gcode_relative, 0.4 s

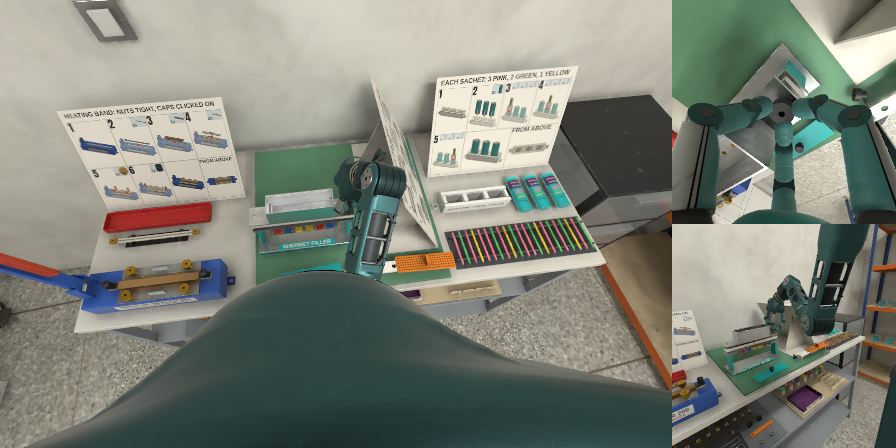R 498 -88 165, 14 10 -99, -96 -25 -16, 18, tips 0 -21 151, 15 9 150, -11 7 150. Base. Head -7 62. Camera 93 -7 824, 47 -6 -88, -12 -99 0

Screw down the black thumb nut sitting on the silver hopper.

G91 G1 X0.5 Y-0.5 Z0.6 A0.1 B0.1 C34.8 S18.1
M100 (thumb) 0.0 -4.1 1.5
M100 (index) 4.5 2.5 2.0
M100 (middle) -4.5 2.5 2.0
